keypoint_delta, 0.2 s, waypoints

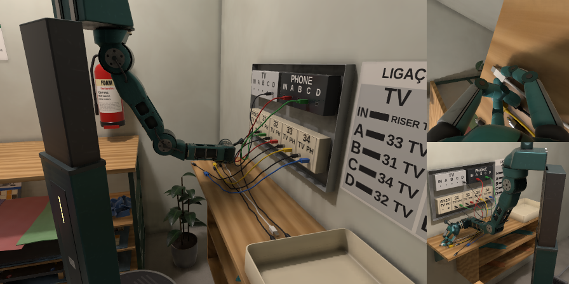R 59 474 1204, -1 71 71, 1 71 -71, 24, tips 0 29 107, 13 8 153, -14 8 153. Base. Camera 493, 0 30 95, 100 -1 0

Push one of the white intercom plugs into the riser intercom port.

R500503501499510489498490509t500500499i495500499m506497497 B500500500
